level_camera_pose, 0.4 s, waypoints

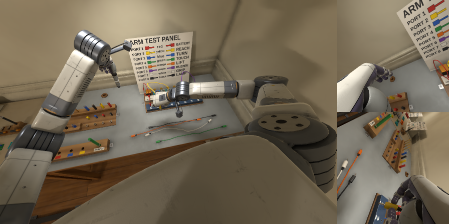R -52 581 416, -7 93 36, -100 -5 -7, 2, tips 18 34 107, 18 56 108, 7 45 63, -10 42 56, -22 42 50. L -256 385 446, 0 100 0, 46 0 -89, 96, tips 15 12 123, 21 -106 124, 4 -106 125, -13 -107 122, -28 -104 102. Base. Camera 741, 0 84 54, 100 0 0
R487645354493593536400495493002t500500500i500500500m500500500r500500500l500500500 L436596361500600500546500411096t500500500i500500500m500500500r500500500l500500500 B500500500

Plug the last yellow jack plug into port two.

R481650375489570570401495490000t500506497i501493496m500499501r500499501l501500501 L436596362
